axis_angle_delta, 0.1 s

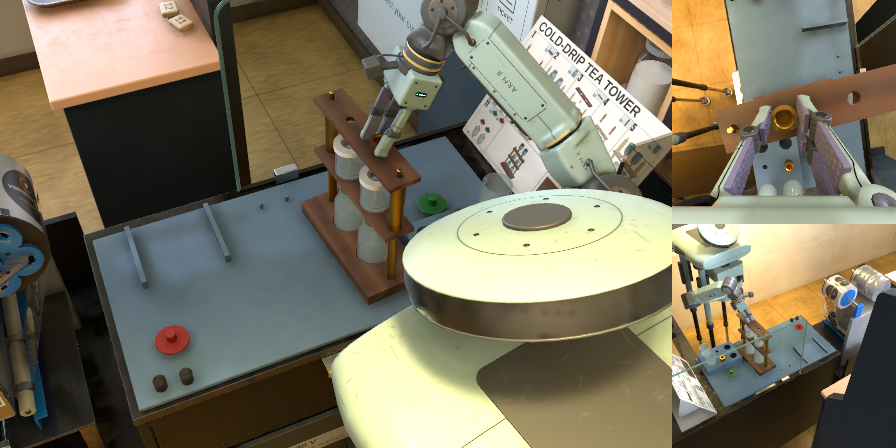R 602 -155 319, 12 35 -93, 95 -31 1, 28. Base. Camera -127 382 1111, 57 -35 -74, -53 -85 0

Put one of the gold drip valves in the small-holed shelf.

position: 0.0 0.0 0.1; gripper: 5.4
base: 0.0 0.0 0.0
